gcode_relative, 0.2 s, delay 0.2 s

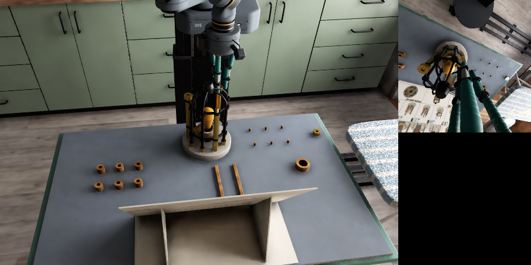R 388 35 220, 0 -1 -100, -95 31 0, 24. Base. Camera 1279 -61 863, -72 3 -69, 3 100 1

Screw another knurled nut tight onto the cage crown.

G91 G1 X0.9 Y-0.2 Z0.0 A0.0 B0.0 C-2.7 S18.0
